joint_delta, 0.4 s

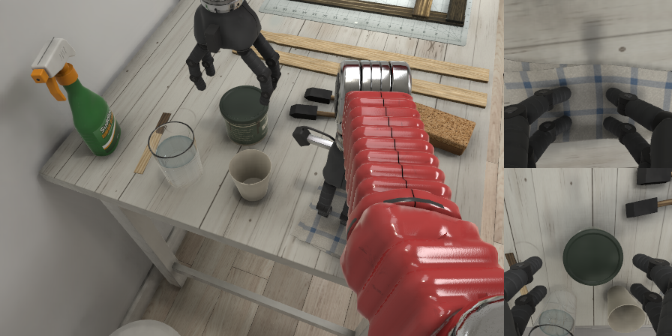R joints 104 11 -106 29 -74 88 17, 728 -217 123, 0 0 -100, -100 0 0, 97, tips 18 -57 147, 18 56 147, -18 57 147, -18 -57 147. L joints 102 -7 -111 71 -78 71 -22, 508 -123 16, 0 0 -100, -13 -99 0, 37, tips 18 26 147, 18 -26 147, -18 -26 147, -18 26 147. Torso joints 330. Camera 495 198 561, 27 -50 -82, -93 -37 -8

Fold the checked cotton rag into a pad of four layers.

R499498500495500501497501t500500500i500500500m500500500r500500500 L497498499496498498499496t500497500i500503500m500503500r500497500
